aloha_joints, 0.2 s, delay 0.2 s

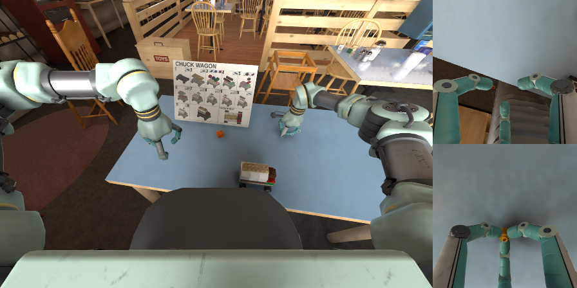R joints 84 37 -105 57 -109 86 -145, 610 -356 728, 0 0 -100, 77 -64 0, 11, tips 0 -14 132, 12 6 132, -12 6 132. L joints 103 43 -98 125 -114 103 3, 398 174 891, 0 0 -100, 70 -72 0, 46, tips 0 31 132, 26 -16 132, -27 -15 133. Torso joints 263. Base. Head 0 52. Camera 102 0 1292, 62 0 -79, 0 -100 0
[1.790, 0.752, -1.704, 2.185, -1.995, 1.797, 0.055, 0.32, 0.000, 0.031, 0.132, 0.026, -0.016, 0.132, -0.027, -0.015, 0.133, 1.472, 0.652, -1.834, 1.000, -1.897, 1.492, -2.539, 0.08, 0.000, -0.014, 0.132, 0.012, 0.006, 0.132, -0.012, 0.006, 0.132, 0.263, 0.000, 0.000, 0.000, -0.001, 0.901]

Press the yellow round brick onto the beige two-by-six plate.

[1.790, 0.752, -1.704, 2.185, -1.995, 1.797, 0.055, 0.32, 0.000, 0.031, 0.132, 0.026, -0.015, 0.133, -0.027, -0.015, 0.133, 1.493, 0.660, -1.838, 1.021, -1.900, 1.509, -2.535, 0.00, 0.000, -0.008, 0.128, 0.002, 0.001, 0.125, -0.002, 0.001, 0.125, 0.263, 0.000, 0.000, 0.000, 0.002, 0.900]
